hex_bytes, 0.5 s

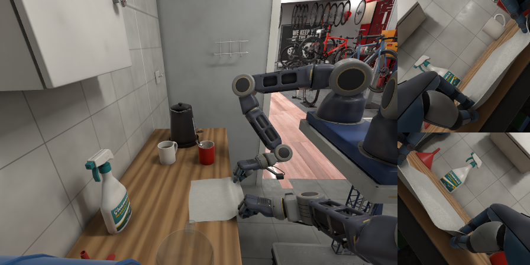R 128 521 641, -57 82 -10, -81 -57 -14, 0, tips 13 35 105, 14 42 105, 5 38 53, -8 36 47. L 115 522 477, -54 82 19, 77 57 -27, 0, tips 9 -27 105, 15 -38 104, 5 -38 53, -8 -36 47. Camera 531, -2 42 91, 100 5 0

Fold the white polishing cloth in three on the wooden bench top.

800800800800800800FFF800800800800800800800800800800800800800800800800800800FFF800800800800800800800800800800800800
